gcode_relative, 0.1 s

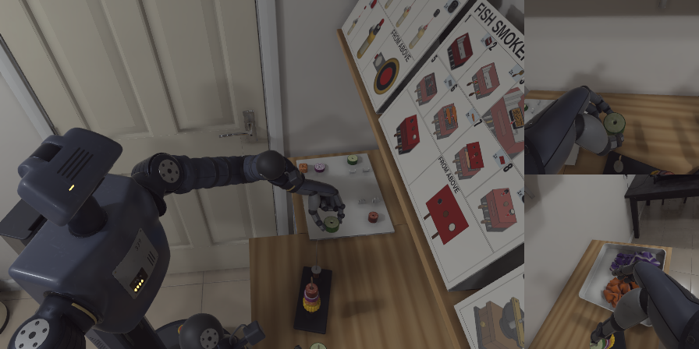R 540 -147 1177, 57 51 -64, 44 -85 -28, 96, tips 15 -12 123, 21 106 124, 4 106 125, -13 107 122, -28 104 102. L 520 265 1125, 37 -43 -82, -76 -65 0, 19, tips 15 -23 124, 14 -70 125, 6 -45 62, -10 -42 56, -22 -41 51. Base. Camera 594 -372 1967, -25 65 -72, 96 28 -8

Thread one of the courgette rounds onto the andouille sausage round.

T2 G91 G1 X-3.2 Y-24.0 Z-2.5 A0.3 B0.1 C-2.1 S3.8
